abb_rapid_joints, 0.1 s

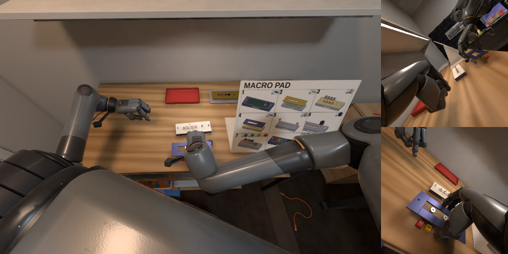R joints 77 25 -108 124 16 -80 112, 365 117 47, 9 2 -100, 92 38 9, 52, tips 17 11 124, 26 79 125, 6 80 125, -14 43 57. L joints -13 31 29 106 102 -87 -71, 420 359 66, 25 -47 -85, -40 75 -53, 0, tips 23 -44 81, 23 -47 124, 6 -44 75, -13 -41 67. Torso joints 633. Head 22 56. Camera 116 27 596, 52 21 -83, 37 -93 0
T_ROB_R: MoveAbsJ [76.5,25.5,-108.0,124.0,16.4,-79.6,112.2], vmax, fine, tool0;
T_ROB_R: g_MoveTo 52.2;
T_ROB_R: Set_thumb [16.6,10.9,123.6];
T_ROB_R: Set_index [26.5,79.3,124.6];
T_ROB_R: Set_middle [5.6,79.8,124.6];
T_ROB_R: Set_ring [-13.5,42.6,56.5];
T_ROB_L: MoveAbsJ [-13.5,30.9,28.6,106.5,102.3,-87.3,-71.3], vmax, fine, tool0;
T_ROB_L: g_MoveTo 0.0;
T_ROB_L: Set_thumb [23.2,-44.1,80.6];
T_ROB_L: Set_index [23.4,-46.7,123.6];
T_ROB_L: Set_middle [5.6,-44.0,74.6];
T_ROB_L: Set_ring [-13.1,-40.6,66.9];
Set_torso [632.9];
Set_head [21.9,56.0];

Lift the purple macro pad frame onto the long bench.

T_ROB_R: MoveAbsJ [75.2,24.7,-109.2,122.5,14.8,-79.1,112.7], vmax, fine, tool0;
T_ROB_R: g_MoveTo 37.2;
T_ROB_R: Set_thumb [17.4,20.7,122.9];
T_ROB_R: Set_index [25.6,73.8,123.7];
T_ROB_R: Set_middle [5.6,74.3,123.6];
T_ROB_R: Set_ring [-13.4,42.2,56.8];
T_ROB_L: MoveAbsJ [-13.5,30.9,28.7,106.6,102.3,-87.3,-71.3], vmax, fine, tool0;
T_ROB_L: Set_thumb [23.4,-43.8,80.6];
T_ROB_L: Set_index [23.7,-46.3,123.5];
T_ROB_L: Set_middle [5.6,-43.6,75.2];
T_ROB_L: Set_ring [-13.2,-40.6,66.8];
